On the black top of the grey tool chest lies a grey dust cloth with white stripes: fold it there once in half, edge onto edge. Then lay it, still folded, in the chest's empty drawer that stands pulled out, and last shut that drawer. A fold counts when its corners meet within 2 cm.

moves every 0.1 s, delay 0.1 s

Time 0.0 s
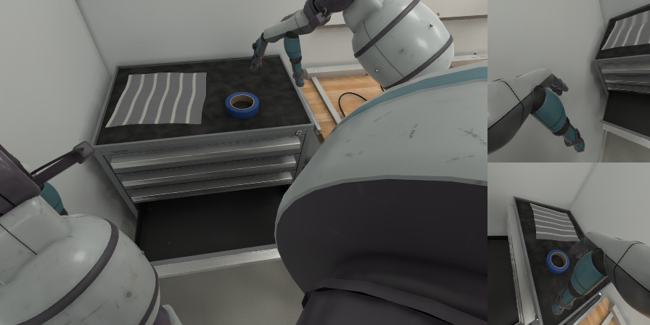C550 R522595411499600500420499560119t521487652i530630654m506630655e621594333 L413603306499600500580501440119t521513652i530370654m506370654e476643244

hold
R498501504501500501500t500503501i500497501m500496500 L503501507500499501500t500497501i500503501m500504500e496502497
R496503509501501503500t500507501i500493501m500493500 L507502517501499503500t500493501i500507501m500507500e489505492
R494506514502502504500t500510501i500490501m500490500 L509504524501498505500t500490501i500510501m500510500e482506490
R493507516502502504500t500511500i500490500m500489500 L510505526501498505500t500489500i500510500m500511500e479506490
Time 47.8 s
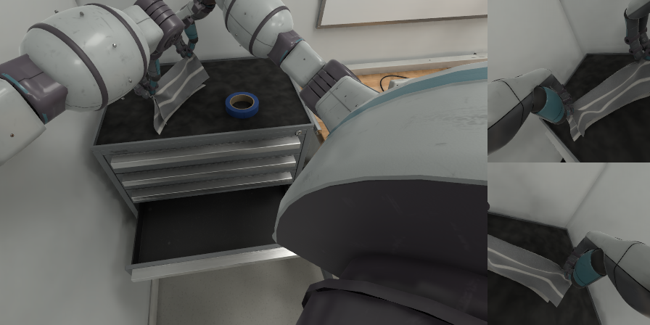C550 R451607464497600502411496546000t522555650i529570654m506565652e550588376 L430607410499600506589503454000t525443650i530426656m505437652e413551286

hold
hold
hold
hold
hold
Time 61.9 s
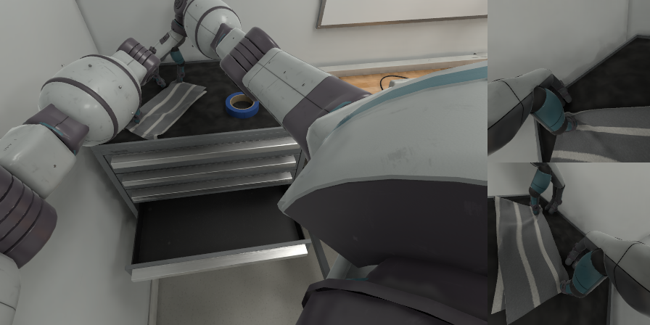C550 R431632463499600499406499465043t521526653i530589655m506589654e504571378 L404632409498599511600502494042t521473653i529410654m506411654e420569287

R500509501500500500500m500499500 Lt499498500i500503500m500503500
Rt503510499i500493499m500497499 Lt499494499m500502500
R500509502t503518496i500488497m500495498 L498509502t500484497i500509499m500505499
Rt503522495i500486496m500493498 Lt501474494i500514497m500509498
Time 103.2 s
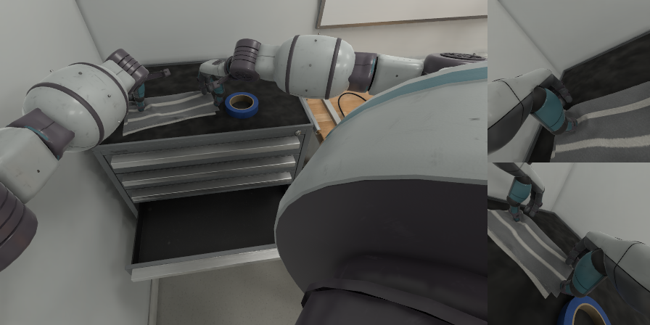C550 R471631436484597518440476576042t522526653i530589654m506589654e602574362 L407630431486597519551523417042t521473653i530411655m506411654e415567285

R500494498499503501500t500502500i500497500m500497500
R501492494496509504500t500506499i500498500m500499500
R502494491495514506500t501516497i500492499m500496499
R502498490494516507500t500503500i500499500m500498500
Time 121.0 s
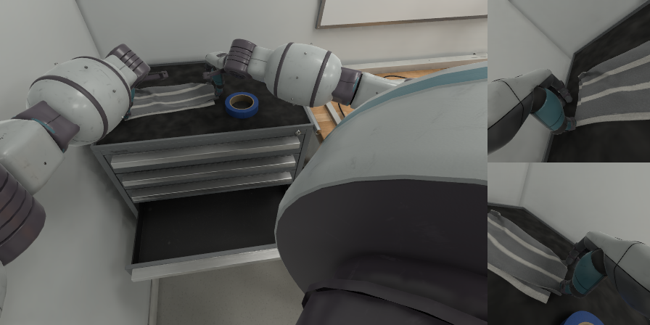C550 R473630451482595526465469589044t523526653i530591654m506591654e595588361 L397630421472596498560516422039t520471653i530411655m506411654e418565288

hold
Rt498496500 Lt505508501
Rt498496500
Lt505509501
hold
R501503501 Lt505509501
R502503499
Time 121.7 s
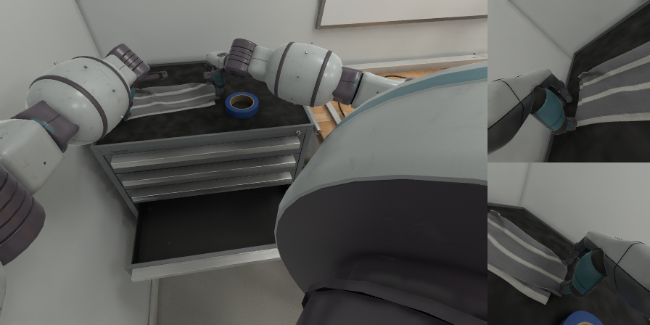C550 R473630451482595526465469589045t521525653i530591654m506591654e595587361 L397630421472596498560516422040t521472653i530411655m506411654e418565287

R504503498t498497501e506494499 Lt506510501
R504503498t498496501
R505503498501499500500
R505503498
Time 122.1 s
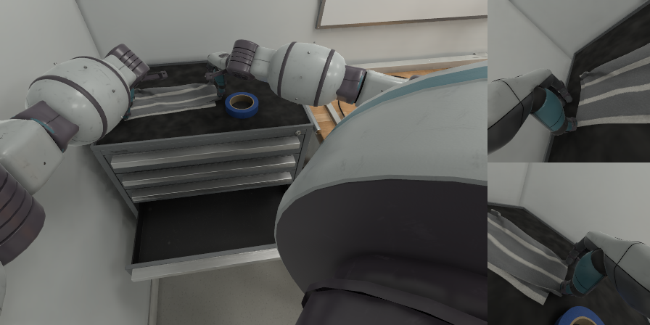C550 R475630450482595526465469589045t521526654i530591654m506591654e597585360 L397630421472596498560516422041t521473653i530411655m506411654e418565287

R505503498 Lt505510502
R504503499
R502504500t499496500
hold
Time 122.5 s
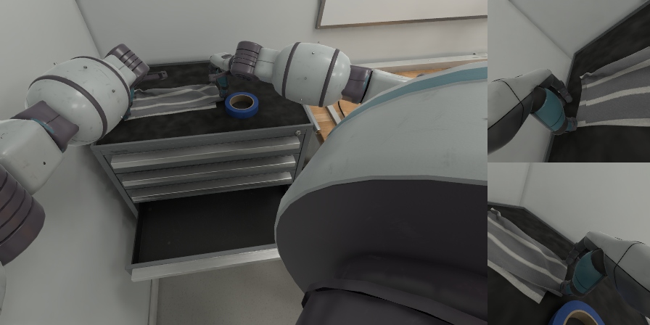C550 R477630449481595526465469588045t520525654i530591654m506591654e600584359 L397630421472596498560516422041t521473653i530411655m506411654e418565287

Rt500496500
hold
R500503501t500495500 Lt505511502
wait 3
R499496502 L499502501
R499489501 L499495501e494494498
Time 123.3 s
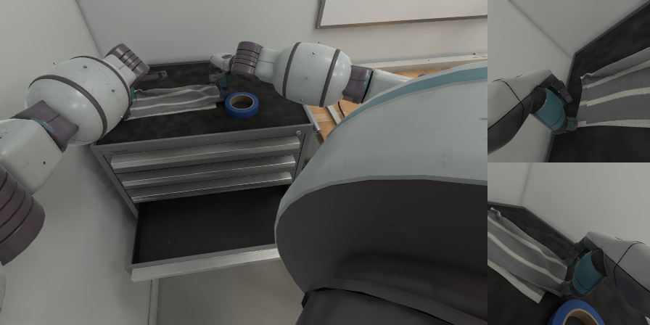C550 R477630449482595526465469588046t521524653i530591654m506591654e600584359 L397630421472596498560516422041t522473654i530411655m506411654e418565287

R498486497500500500500t501499500 L502494502502500500500t504510501
R496489491t501503500 L505495503t500502499
R494496485499499499500 L510498503503500498500t496493499
R493500481498498499500t500503500 L513499505504501497500t496491499
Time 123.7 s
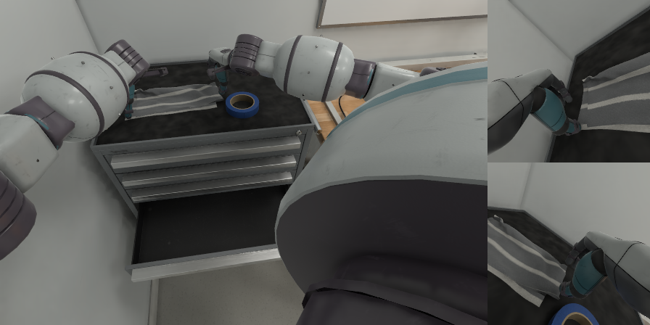C550 R476625446482595526464469588048t521523653i530591654m506591654e601581359 L399628421472596500560517422051t525482655i530411655m506411654e417563287

R491503479498498499500 L513502507504501496500t497493499
R490506480498499499500e499502500 L513504507504501496500
R493509484498499499500 L510504506503501496500
R495509489 L507504503503501497500
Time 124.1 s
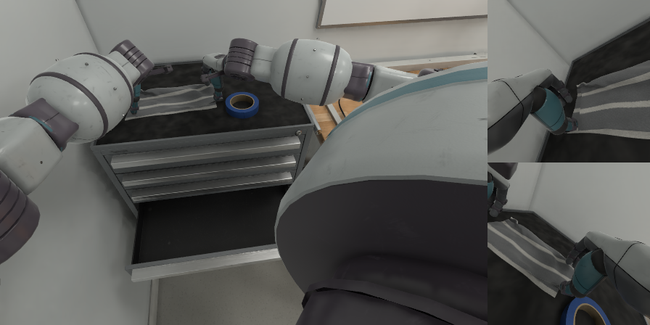C550 R472626437482596523462472588046t521525653i530591654m506591654e601581359 L404628424477597506560519422042t522474653i530411655m506411654e417564286

R498513493 L504507502
R500515497 L501511500
R501512500 L500510500500500499500
R500507501 L500506500
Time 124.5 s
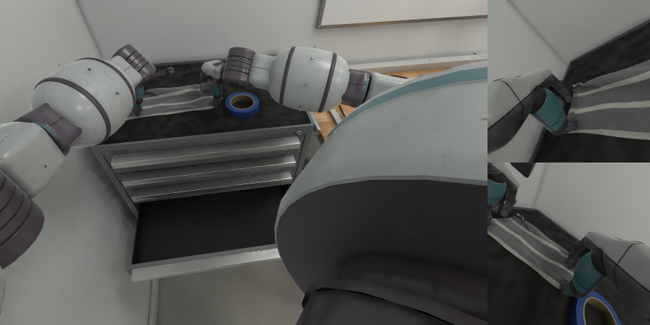C550 R471630435482596523462472588045t521525653i530591654m506591654e600584359 L405630425479598508560519422042t522473653i530411655m506411654e417566286

L498506500500500500500
L496506500
L493506500499500501500
L491506500
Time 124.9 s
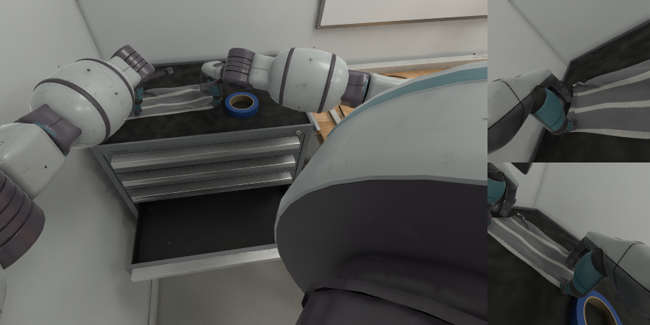C550 R471631435482596522462473588044t521527653i530591654m506591654e599585359 L405630425480598508560519422041t522472653i530411655m506411654e417567287

Rt500498501 L491506500499500502500
Rt500497501 L490506499t498502500
L490506499
L490506499500499502500
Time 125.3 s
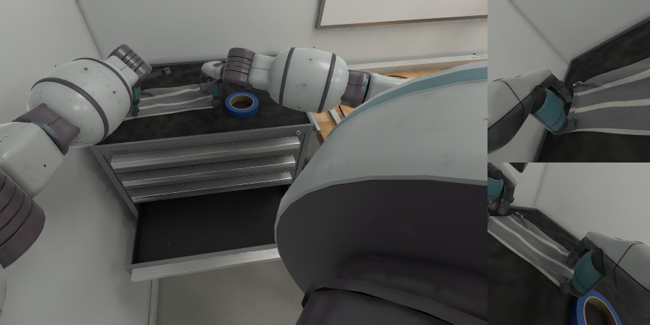C550 R471631435482596522462473588043t522528653i530591654m506591654e599585359 L402630425479598507560518422041t523472653i530411655m506411654e417566287

Rt498495500 Lt496502501
Lt496502501
Rt498494500
Rt497494501 Lt496502500
Lt496503500
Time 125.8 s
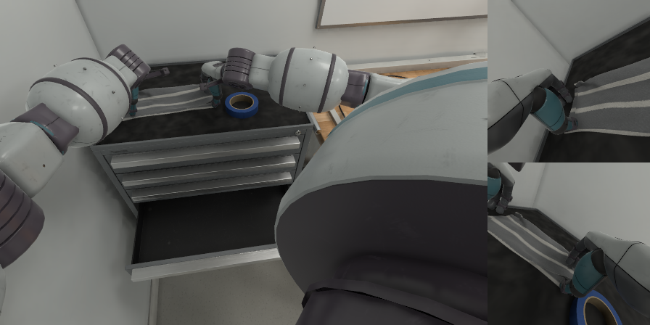C550 R471631435482596522462473588043t523527653i530591654m506591654e599585359 L401630425478597506561519423041t523473653i530411655m506411654e417566287

Rt497493501 Lt495503500
Rt497493501
R500506501t496493501 L496506500
L494506500
Rt496492500 L492505500499500502500
Rt496492500 L491505499
L491505499499500502500
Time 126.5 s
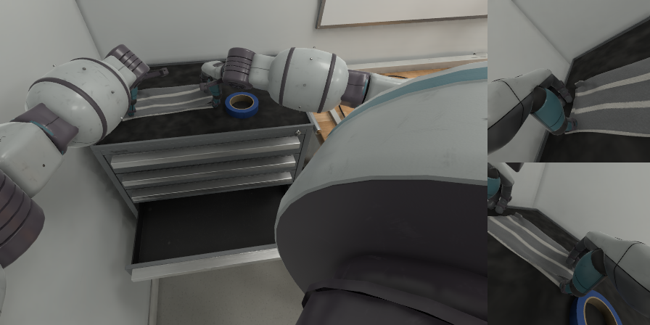C550 R471630435482596522462473588044t522527653i530591654m506591654e599585359 L400630425478597506561519423042t521473653i530411655m506411654e418566287

L490505499
Rt496492501 L490505499499500502500
L490505499
Rt496491501 L490505499500500502500t498501500
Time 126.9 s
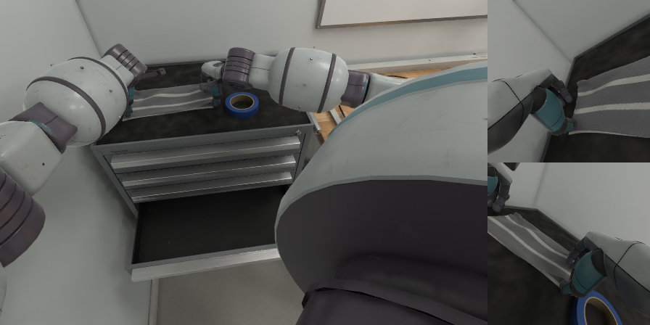C550 R471630435482596522462473588044t522526653i530591654m506591654e599585359 L397630424476597504561518423043t520474653i530411655m506411654e418566287

Lt499501500
hold
Rt495491500
Lt499500501
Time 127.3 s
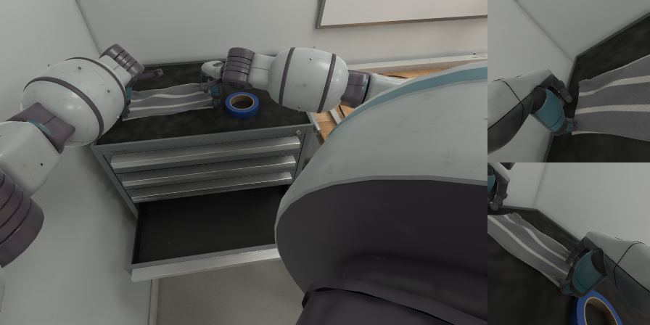C550 R471630435482596522462473588044t522526653i530591654m506591654e599585359 L396630424475597504561519423043t520475653i530411655m506411654e417566287

hold
Lt500499500
Rt495490501
R500503501
R501501501 L498505501
R501497500 L499503501500500501500t500499500e499497500
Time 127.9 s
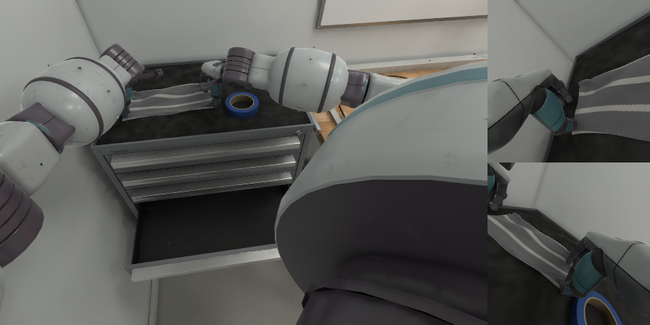C550 R471630435482596522462473588047t521523654i530591654m506591654e599585359 L396630424475597504561518423043t521474653i530411655m506411654e417566287

R501494500t496494500 L499500500
R501490501t498499499 L499496500500500502500
R501487502t503506499 L499492501t501499500
R502486504t504508499 L500488502
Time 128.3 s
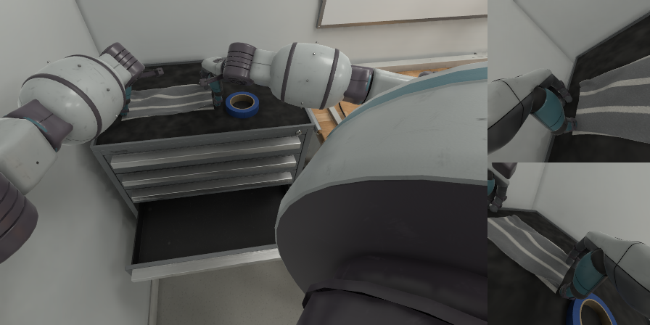C550 R472627435482596522462472588053t517518654i530591654m506591654e601583359 L396628423474596503560519423042t521473653i530411655m506411654e417564286

R502488505 L500488502500501499500t501500500
R501492506 L500490503501501498500
R500496506 L499492504
L499497503501500499500
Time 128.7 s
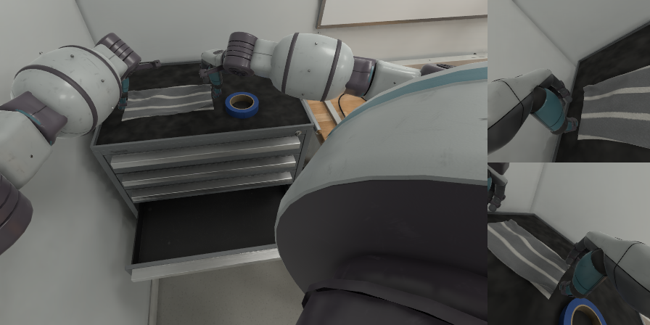C550 R472622437482596522462472588046t521525653i530591654m506591654e601579360 L395623424475597505560519422042t521473653i530411655m506411654e416562287

hold
R501501500
hold
R500501499 L501501500
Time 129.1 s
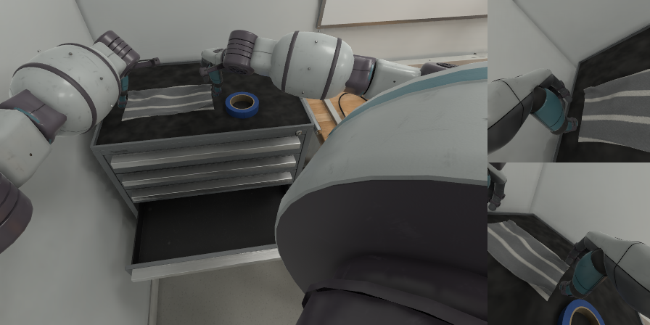C550 R472621438482596522462472588046t521525653i530591654m506591654e601579360 L395623425475597505560519422042t521473653i530411655m506411654e416561287

R498505496 L504506499
R496508493 L507510498499500501500
R495512490e498507498 L510513498
R494514489 L512512499
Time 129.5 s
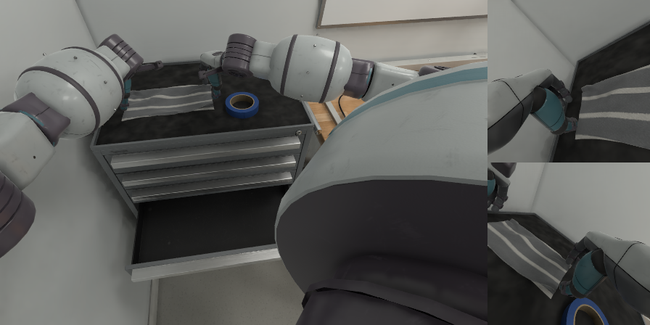C550 R471623436483596522462472588046t521525653i530591654m506591654e600580360 L397625424475597504560519422042t521473653i530411655m506411654e417562287

R495515491 L510512499
R497515494 L505512498500500499500
R498513497 L501509499
R499511499 L500507500
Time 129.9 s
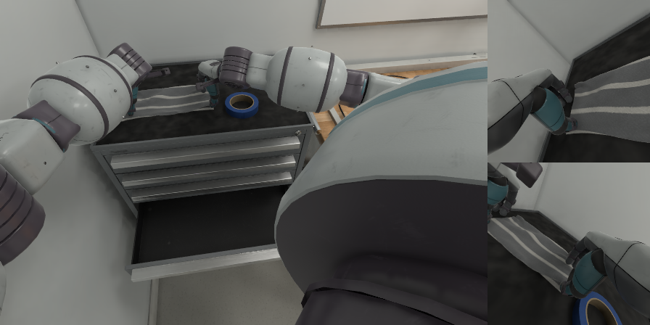C550 R469629433482596522462472588046t521525653i530591654m506591654e599585359 L400630424475597505560519422042t521473653i530411655m506411654e418565287

R500507500 L501505500
Rt501500501 L500506500
L497505500
Rt501498501 L494505500
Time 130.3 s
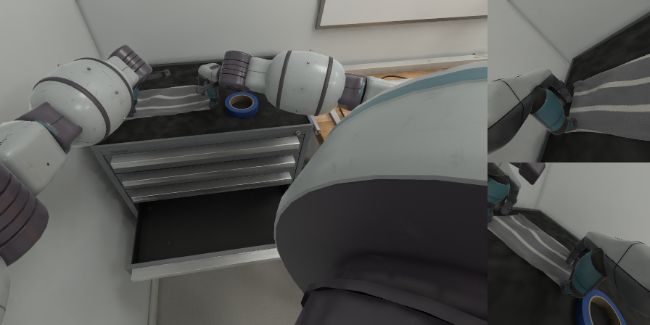C550 R469631433482596522461473588043t521527653i530591654m506591654e598586359 L400630425475597505560519422040t521471653i530411655m506411654e418566288

Rt500497501 L492505500499499501500t501503501
Rt500496501 L491505499
L491505499499500502500t500503501
Rt500495501 L489505499t499503500
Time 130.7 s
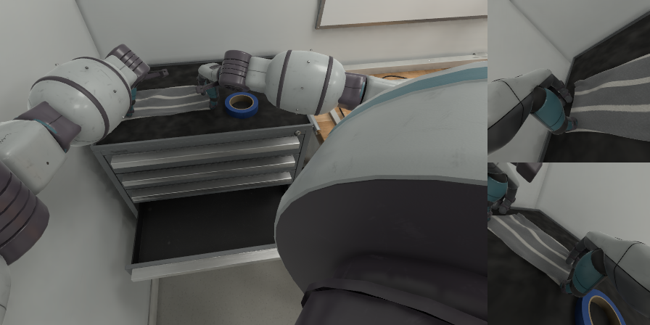C550 R469631433482596522461473588043t522528653i530591654m506591654e598586359 L398630424475597503560518422041t523472653i530411655m506411654e418566288

L489506500500500502500t499503500
Rt499494500 L490506499500499502500t498503500
L493506500
Rt499493500 L494506500t497502501
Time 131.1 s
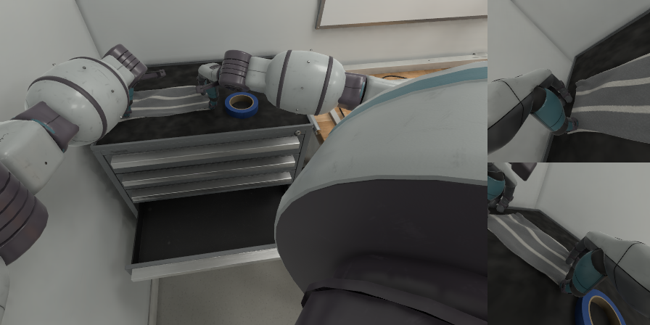C550 R469631433482596522461473588043t522528653i530591654m506591654e598586359 L396630423474596502560518423042t524474653i530411655m506411654e418566288

Lt496502501
Rt498493501
Rt498492501 Lt495502500
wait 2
Rt498492501
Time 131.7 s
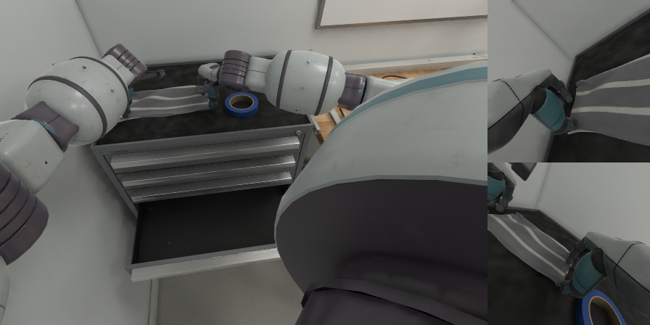C550 R469631433482596522462473588044t522527653i530591654m506591654e598586359 L396630423474596502561518423042t522473653i530411655m506411654e418566288

Lt497502500
Rt497491501
hold
hold
Rt497491501
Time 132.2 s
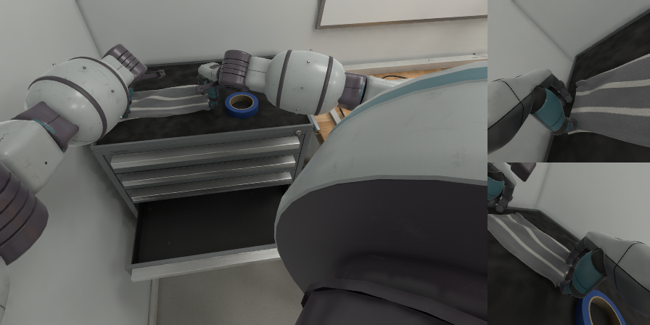C550 R469631433482596522462473588045t522526653i530591654m506591654e598586359 L396630423473596502561519423042t521473653i530411655m506411654e418566288

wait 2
R501503501 L497505500
R501500501t496491501 L499504500501501499500e493499497
R501495501 L500502500t498502500
R501491501t498499500i500499500m500498500 L499499499500500501500t500502501
R499489500499501499500t502507499m500499500 L500494500
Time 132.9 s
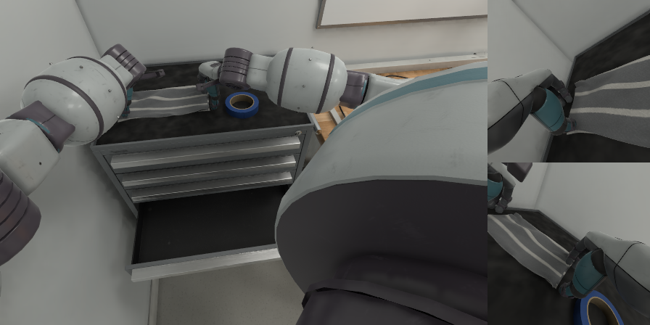C550 R470629433482596522462473588052t519518654i530591654m506591654e599585359 L397630423474597503560518422042t519473653i530411655m506411654e417565286

R497489500498502498500t503516497i500495499m500497499 L501491500
R492492502495504496500t502505499i500499500m500499500 L503492501499502497500t502499500
R489497503492507494500t501505499i500498500m500498500 L505495501498504493500
R484501504490509493500t501510498i500494499m500496499e459523511 L506497503497505490500t502498499
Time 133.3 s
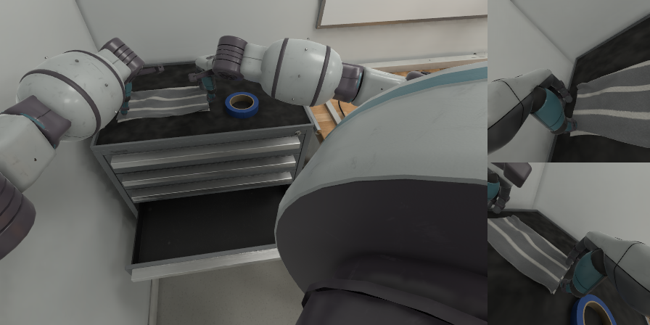C550 R467625433487598518465479591039t521529652i530588654m506588654e595584362 L397626423476597502559517421043t520475654i530411655m506411654e416563287

R483503504489509492500t500499500i500500501m500499500e454526510 L506500503497505488500
R485504503490508493500t500496502i500502501m500502501 L507501502498505488500
R490503502493506495500t499492502m500503501 L506502501500504489500
R495502501496503497500 L503502500500502493500
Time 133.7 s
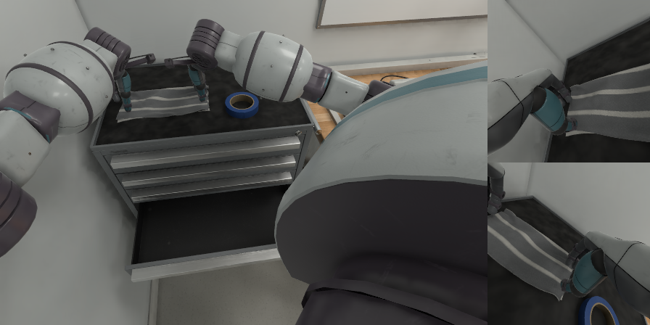C550 R462626434498600504475496597039t521529653i530588655m506588654e579593365 L401626424492600500555504417042t521473653i530411655m506411654e417562286

Rt500499500
hold
hold
R500501500
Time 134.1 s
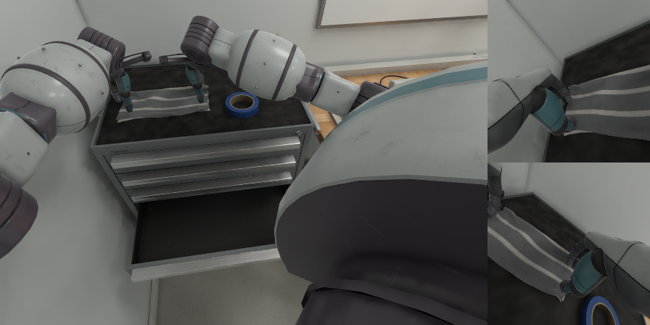C550 R461626434499600502476498597041t521527653i530588655m506589655e574594367 L401626424496600500554502416042t522473653i530411655m506411654e417563287

hold
hold
L500501500
hold
hold
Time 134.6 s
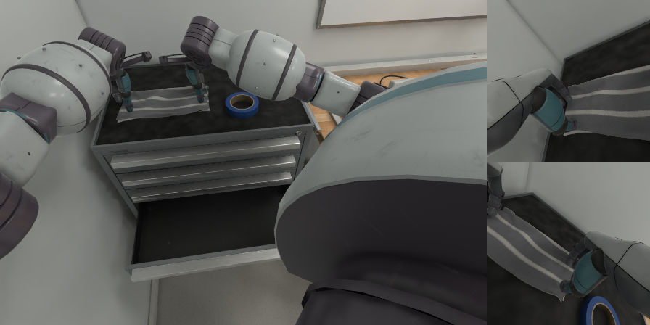C550 R461626434499600502476498597041t521527653i530588655m506589655e574594367 L401626424496600500554502416042t522473653i530411655m506411654e417563287

R501508498 L501507500
R501515497 L501513499
R501518497 L501515499
R500515499 L500513500
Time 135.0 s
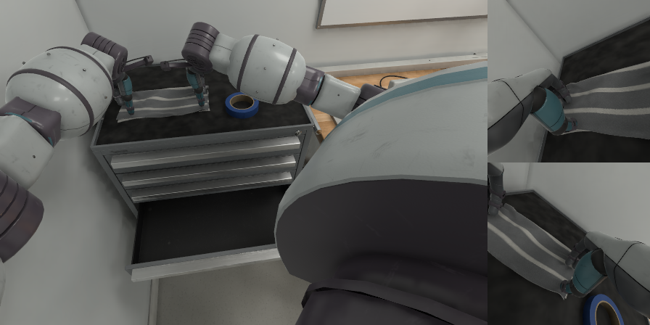C550 R461630433500600502476498597041t521527653i530588655m506589655e575595366 L402630424496600500554502416042t522473653i530411655m506411654e418564287

R500512500 L501511500
R500510500 L501509500500500499500
L500509500
Lt500502501
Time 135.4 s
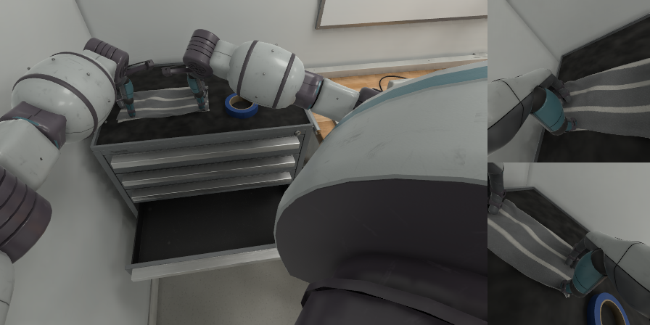C550 R461633434499600502476498597040t521528653i530588655m506589655e575597366 L402632425497600500554502416041t521471652i530410655m506411654e419566288

hold
Lt501503501
Rt500500501i500498500m500498500 Lt501502501i500502500m500502500
R499508501t500503500i500497500m500499500 Lt501498500i500503500m500501500
Rt501509498i500492498m500496499 L499509502t501489498i500509498m500504499
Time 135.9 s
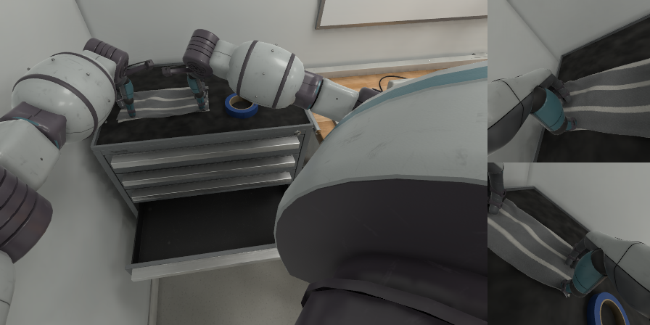C550 R461633434499600501476499597039t521529653i530588655m506589654e574597366 L402632425497600500554502416040t521471653i530410655m506411654e419566288

Rt501515497i500489498m500495499 Lt502480495i500514497m500507498
Rt502516497i500490498m500494499 Lt503476494i500516496m500508498
Rt502520495i500488497m500493498 Lt503477493i500515496m501509498
R499506502501500500500t502518494i500488496m500492498 L499507501500500501500t502483495i500512497m501507499
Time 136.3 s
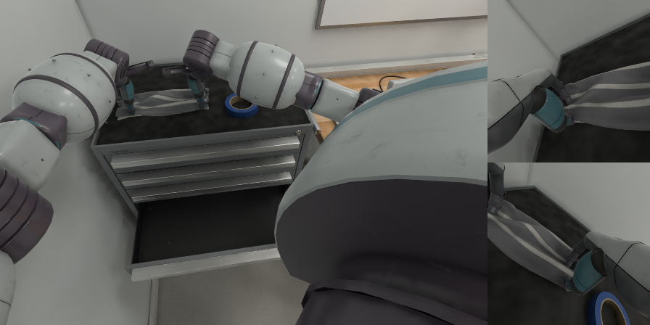C550 R461633434499600502476498597019t522542651i530578653m506583653e575597366 L402632425497600500554502416013t522454649i530423652m506418652e419567288

R499506500t501512496i500490497 Lt501490497m500505500
Rt501509497i500492498m500495500 L500506499500500500500t501490497i499509499m500504500
R499505500500499500500 Lm500504500
Rt501512496i500488497m500495500 Lt501490497i500511498m500505500
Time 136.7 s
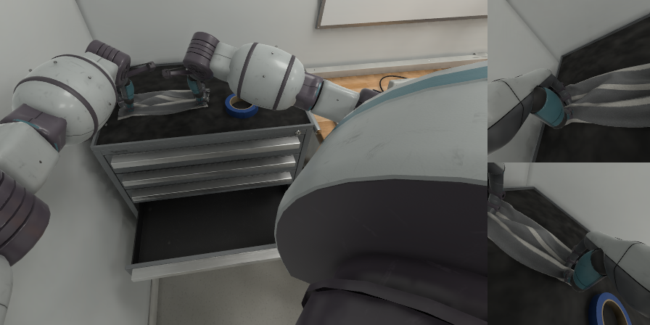C550 R461633434499600503477497597001t523552648i530572651m506575651e575598365 L402633425496600501554503416000t523447648i530427651m506425652e418567287

R499506500500500500500t501513495m500495499 L499508500499500500500t501490497
Rt502517493i499485495m500494498 L499508500500500500500t501486495i500512496m500505499
R499506500500500500500t502519492i499484494m500494498 L500509500t501485495i499513496m500506499
R499507501t502521491i499482493 L500509501500500500500t502481493i499516495m500507498
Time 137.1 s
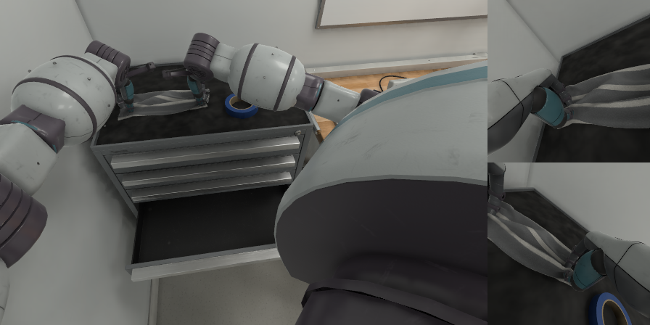C550 R461633434498600504476496597000t523552649i530571652m506571651e575598365 L402632425495600503554505416000t523448649i530428653m506428652e417567287

R500507501500500499500t503523490i500481493m501494498 Lt503476490i500519493m500508497
R500507501501500499500t503524490i500480493m501494498 L500510500499500501500t503474488i500521492m501509496
Rt503524489i500479492m501493498 Lt503473487m501509496
R499508502500500500500t503525488i500478491 L500511501500500500500i499522491m501509496
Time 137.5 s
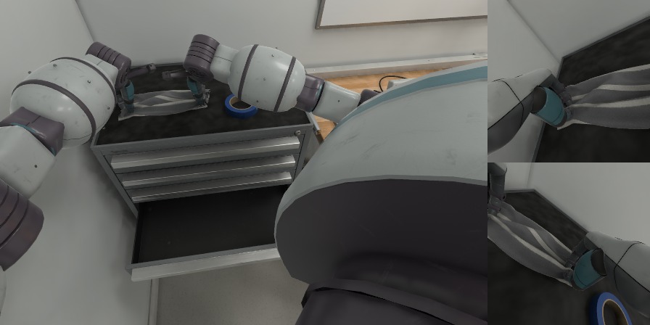C550 R461633434498600506476494597000t523552649i529571653m506570652e576598365 L402632425494600504554506416000t523447650i530428653m506430653e416568286

Rt503526488m500492497
R500507502i501478491 L500509501499500500500m500509496
R499502502i500477491 L501505502t502472487i497522491
R499496502t503527488m501492497 L501499502498500501500e501493503
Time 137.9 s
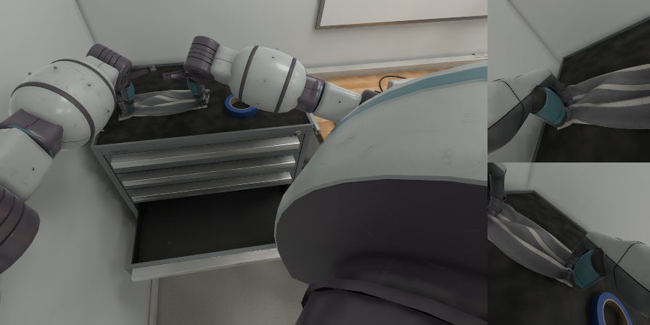C550 R461633434498600507476493597000t523552650i529571653m506569652e576598365 L402632425494600505554508416000t524448650i532429654m506431652e415568286

R499491502 L500493502498500501500i497523491e501490504
R500485502500499501500t504528487i503476490m501492496 L499487502498500502500t503471486i498524490m501508497e502489504
R501483500500499502500t505529487m500491496 L500484500498500502500e503490504
R501482500499499502500i502475489 L501482500498500502500e503489504
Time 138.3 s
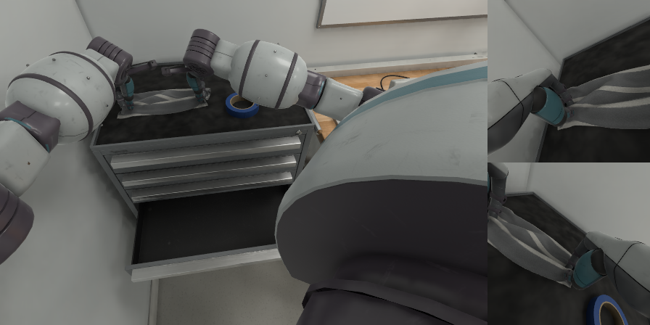C550 R461629433498600506476493597000t522552650i526571654m506568653e577596364 L403629424492600503554507416000t524448651i531429654m506433652e415565285

R501482501499499503500t503529486 L500482501i499525489m500508496e502489503
R500485501499499502500t502529486m501492496 L500486501499500501500
R500492501t502528486i490479490 L500492501
R500498500499500500500i489481491 L500498500t503470485m501508496
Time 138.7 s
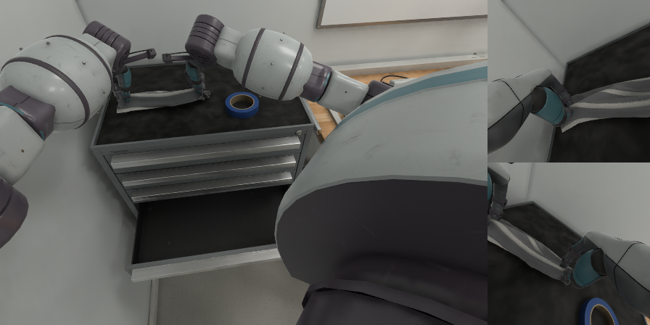C550 R461621433494600506475493596000t524555650i540566653m505566652e578593366 L402621424490599501554507416000t523448651i530429654m506433652e415560286

hold
Ri494478490m501491496
Ri500473488
hold
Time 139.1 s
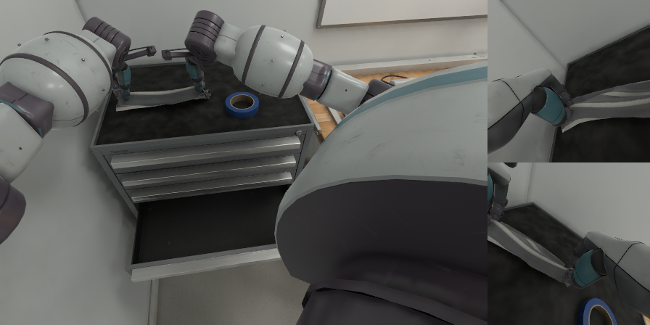C550 R461620433494600505475494597000t519555650i525572655m505569653e578593366 L403620424489599501554507416000t523448651i530429654m506433652e415560286

hold
Rt504529486m501489495
R500501500
hold
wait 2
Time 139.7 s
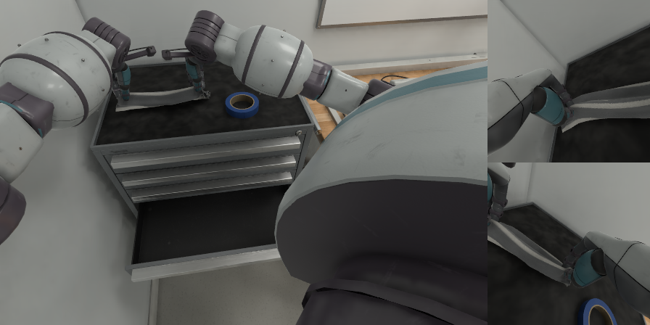C550 R461621433494600505475494596000t522555650i534569655m506568654e578593366 L402620424489599501554507416000t523448651i530429654m507433652e415560286

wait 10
R501500500 L501500500500499500500
R502495502500499501500 L503496500500498501500
R504489503501497502500 L505492499501497502500
R506487503501496501500 L506489498501496503500
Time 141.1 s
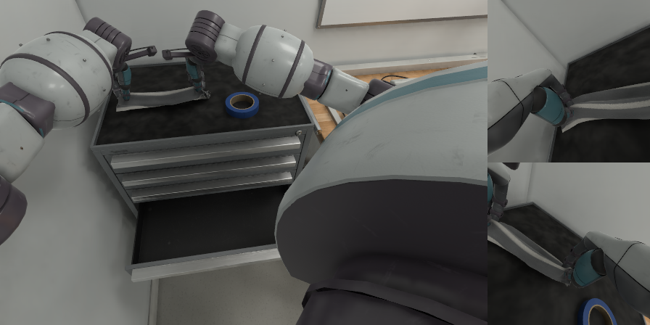C550 R461620434493600505474494596000t522555650i534569655m506568654e579592366 L403620424489599501555507417000t523448651i530429654m507433652e416560286

R506488502501496501500e511487502 L507489498501496503500
R506488503500496502500e511487501 L507489498501496503500
R507488504500497502500e512487500 L507489498501496504500
R507488503500496502500 L508487498501495504500
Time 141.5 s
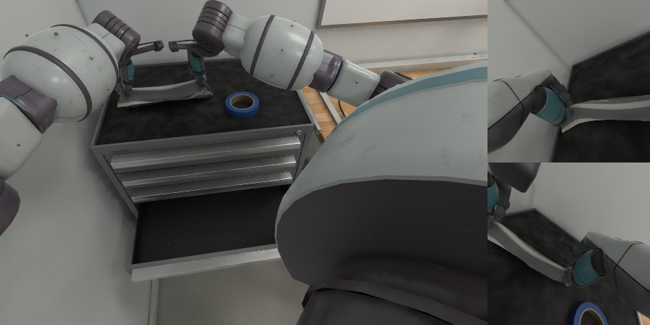C550 R463614435491599506468492595000t522555650i534569655m506568654e583588367 L406615424485599502559511420000t523448651i530429654m507433652e415558286

R508487502501496502500 L510488497501495504500
R510486501501496501500 L511487496501495504500
R511485500500495502500 L512485495501495504500
R514485498500495502500 L514485494502494504500
